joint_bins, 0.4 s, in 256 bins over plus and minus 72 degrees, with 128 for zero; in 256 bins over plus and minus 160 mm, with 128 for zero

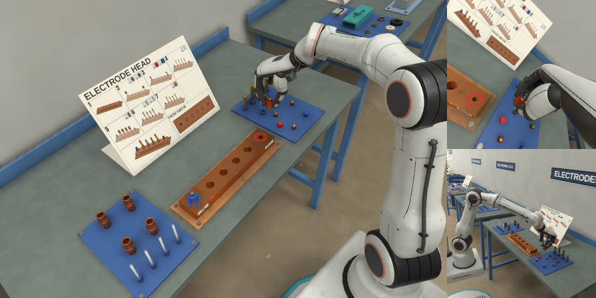R joints 30 13 99 22 48 -73, 637 -220 97, 2 -1 -100, 99 15 1, 14, tips 21 49 176, 35 84 178, 8 86 178, -14 60 80, -31 59 73. Torso joints 408. Base. Camera 46 449 826, 54 -41 -73, -66 -75 -7

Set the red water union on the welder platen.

125 121 137 132 142 97 0 128 128 128 128 128 128 128 128 128 128 128 128 128 128 128 128 128 128 128
